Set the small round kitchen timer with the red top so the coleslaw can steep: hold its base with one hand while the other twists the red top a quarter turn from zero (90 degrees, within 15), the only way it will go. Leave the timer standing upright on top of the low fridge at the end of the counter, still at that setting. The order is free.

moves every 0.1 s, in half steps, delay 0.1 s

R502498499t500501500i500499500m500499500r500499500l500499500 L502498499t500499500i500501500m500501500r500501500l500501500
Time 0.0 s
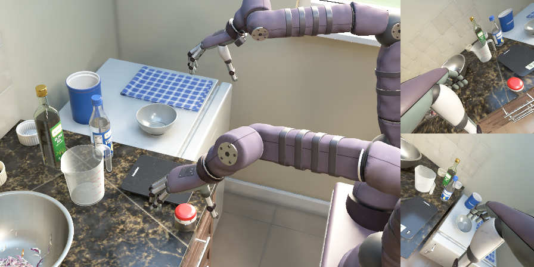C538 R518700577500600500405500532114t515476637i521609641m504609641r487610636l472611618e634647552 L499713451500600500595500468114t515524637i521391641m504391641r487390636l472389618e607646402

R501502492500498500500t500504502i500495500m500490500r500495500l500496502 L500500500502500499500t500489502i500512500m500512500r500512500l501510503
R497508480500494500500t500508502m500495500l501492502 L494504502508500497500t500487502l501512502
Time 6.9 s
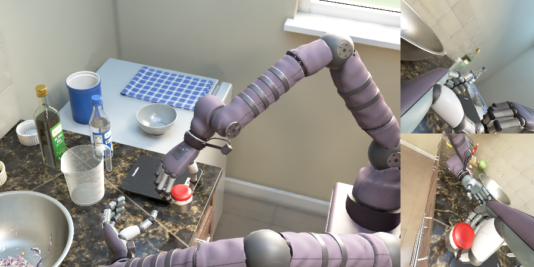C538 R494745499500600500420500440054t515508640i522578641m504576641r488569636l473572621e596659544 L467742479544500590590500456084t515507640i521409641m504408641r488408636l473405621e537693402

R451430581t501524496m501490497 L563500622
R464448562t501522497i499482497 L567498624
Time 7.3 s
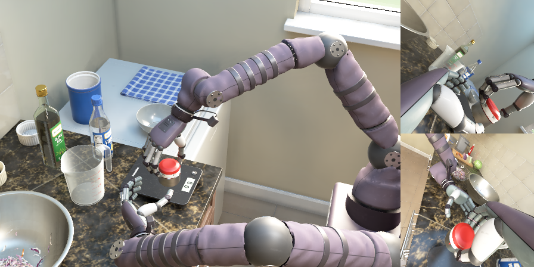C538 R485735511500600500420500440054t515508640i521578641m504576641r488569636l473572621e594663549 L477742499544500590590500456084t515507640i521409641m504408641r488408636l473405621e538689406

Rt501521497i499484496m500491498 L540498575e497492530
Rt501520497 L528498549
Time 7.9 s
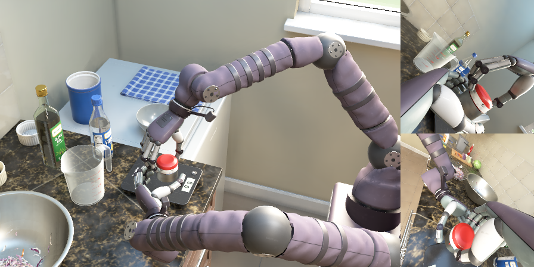C538 R484733513500600500420500440055t515507640i522577641m504576641r488569636l473572621e593664550 L484742512544500590590500456084t515507640i521409641m504408641r488408636l473405621e538686411

hold
Lt500489500i500512500m500512500r500512500l500512500
hold
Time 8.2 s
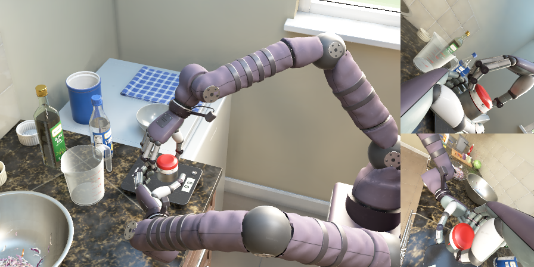C538 R484733513500600500420500440055t515507640i522577641m504576641r488569636l473572621e593664550 L484742512544500590590500456083t515507640i521410641m504409641r488408636l473406621e538686411

Lt500489500i500512500m500512500r500512500l500511500
Lt500491500i500505500m500505500r500505500
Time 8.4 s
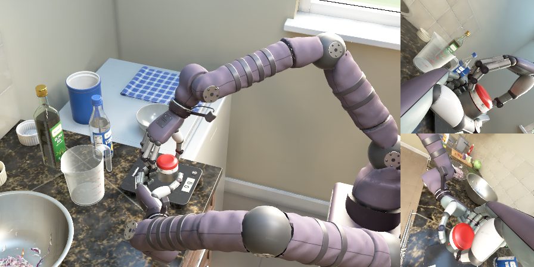C538 R484733513500600500420500440055t515507640i522577641m504576641r488569636l473572621e593664550 L484742512544500590590500456063t515497640i521420641m504419641r488419636l473416621e538686411

Lt500497500i500505500m500505500r500505500l500505500
Li500504499m500502499r500505500l500506500
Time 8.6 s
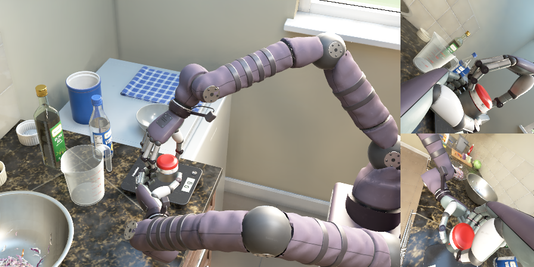C538 R484733513500600500420500440055t515507640i522577641m504576641r488569636l473572621e593664550 L484742512544500590590500456058t515495640i521422641m504422641r488422636l473419621e538686411

Lt501483499i499511498m500506498
Lt502467495i499518495m500509497
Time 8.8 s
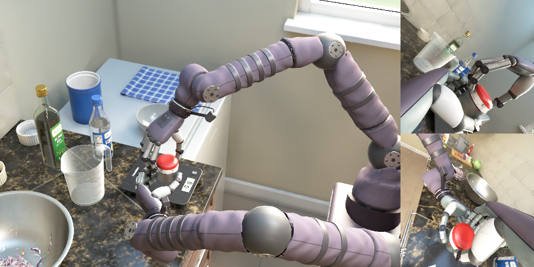C538 R484733513500600500420500440055t515507640i522577641m504576641r488569636l473572621e593664550 L484742512544500590590500456058t515496640i521423641m504423640r488426636l473424621e538686411

R503498500500506500500 Lt502464494i499519495m500510497
R503498500500518500500 Lt502462492i499523494m500514497r500503500l500502500
